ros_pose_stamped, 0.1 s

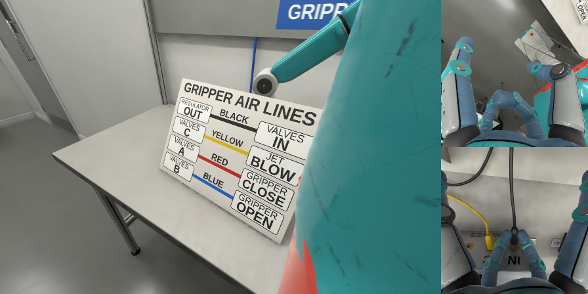R 285 -575 54, -3 -1 -100, 73 -69 -1, 95, tips 0 -95 109, 95 0 109, 0 14 125, -14 0 125. L 416 47 602, 0 0 -100, 0 -100 0, 50, tips 0 32 123, 73 0 123, 0 -32 123, 17 0 79. Base. Head -57 35. Camera 123 -73 411, 44 -69 -58, -84 -54 0
right_pose: {position: {x: 0.2854, y: -0.5755, z: 0.0541}, orientation: {x: -0.918, y: -0.395, z: 0.016, w: 0.001}}
right_gripper: {position: 0.0953}
right_thumb: {thumb_x: 0.0000, thumb_y: -0.0947, thumb_z: 0.1087}
right_index: {index_x: 0.0950, index_y: 0.0000, index_z: 0.1091}
right_middle: {middle_x: 0.0000, middle_y: 0.0140, middle_z: 0.1247}
right_ring: {ring_x: -0.0138, ring_y: 0.0000, ring_z: 0.1246}
left_pose: {position: {x: 0.4158, y: 0.0473, z: 0.6016}, orientation: {x: 1.000, y: -0.001, z: -0.001, w: 0.000}}
left_gripper: {position: 0.0499}
left_thumb: {thumb_x: 0.0000, thumb_y: 0.0316, thumb_z: 0.1231}
left_index: {index_x: 0.0728, index_y: 0.0000, index_z: 0.1231}
left_middle: {middle_x: 0.0000, middle_y: -0.0316, middle_z: 0.1233}
left_ring: {ring_x: 0.0171, ring_y: 0.0000, ring_z: 0.0794}
base: {forward: 0.0000, left: 0.0000, turn_left: 0.000}
head: {pan: -0.999, tilt: 0.618}

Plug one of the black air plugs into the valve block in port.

right_pose: {position: {x: 0.2856, y: -0.5803, z: 0.0545}, orientation: {x: -0.918, y: -0.395, z: 0.019, w: -0.004}}
right_gripper: {position: 0.0804}
right_thumb: {thumb_x: 0.0000, thumb_y: -0.0955, thumb_z: 0.1081}
right_index: {index_x: 0.0950, index_y: 0.0000, index_z: 0.1097}
right_middle: {middle_x: 0.0000, middle_y: 0.0021, middle_z: 0.1190}
right_ring: {ring_x: -0.0023, ring_y: 0.0000, ring_z: 0.1199}
left_pose: {position: {x: 0.4158, y: 0.0464, z: 0.6016}, orientation: {x: 1.000, y: -0.001, z: -0.001, w: 0.000}}
left_gripper: {position: 0.0494}
left_thumb: {thumb_x: 0.0000, thumb_y: 0.0318, thumb_z: 0.1230}
left_middle: {middle_x: 0.0000, middle_y: -0.0313, middle_z: 0.1233}
left_ring: {ring_x: 0.0170, ring_y: 0.0000, ring_z: 0.0794}
base: {forward: 0.0002, left: 0.0000, turn_left: 0.000}
